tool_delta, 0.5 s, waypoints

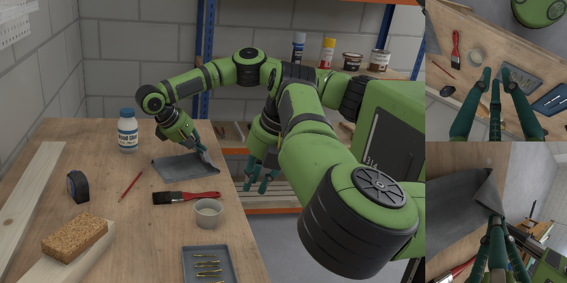R 0 475 950, 60 73 33, 37 -62 70, 4. L 111 375 611, -12 97 23, 84 22 -50, 22. Camera 538, 3 43 90, 100 -7 0

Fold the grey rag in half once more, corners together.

R525445472503502478496 L500501501500500500500
